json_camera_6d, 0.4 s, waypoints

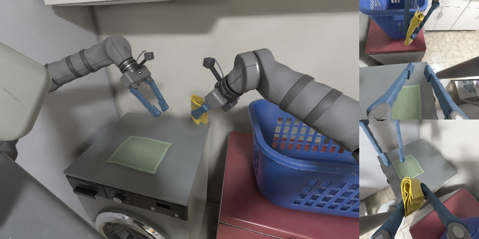R 62 -22 608, -41 35 84, 67 -52 54, 5. L -69 -35 631, 58 81 11, -52 47 -71, 30. Camera 620, -5 -85 -53
{"right": {"position": [0.062, -0.022, 0.608], "rotation": [-0.621, -0.783, 0.022, 0.668, -0.515, 0.537], "gripper": 0.005}, "left": {"position": [-0.069, -0.035, 0.631], "rotation": [0.621, -0.357, -0.697, -0.524, 0.472, -0.709], "gripper": 0.030}}

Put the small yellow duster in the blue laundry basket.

{"right": {"position": [0.214, -0.069, 0.554], "rotation": [-0.664, -0.639, 0.389, 0.746, -0.606, 0.278], "gripper": 0.001}, "left": {"position": [-0.070, -0.037, 0.631], "rotation": [0.623, -0.358, -0.696, -0.523, 0.471, -0.710], "gripper": 0.030}}
